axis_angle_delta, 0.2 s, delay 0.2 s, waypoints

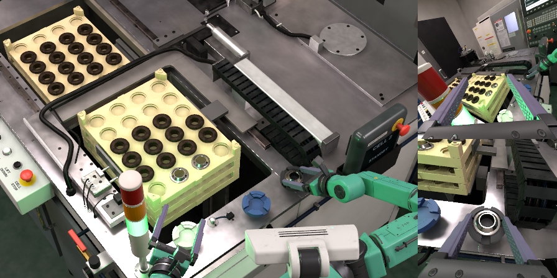R 445 -403 50, 80 3 -60, 4 -100 0, 62. L 371 60 372, 63 -77 -12, -76 -58 -31, 80. Camera -296 513 1686, 49 -38 -79, -62 -79 0

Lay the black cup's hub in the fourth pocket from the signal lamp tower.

right position: -0.1 0.0 0.0; rotation: -0.29 0.20 0.94 0.5; gripper: 4.3
left position: 0.0 0.0 0.0; rotation: -0.66 -0.74 -0.12 0.1
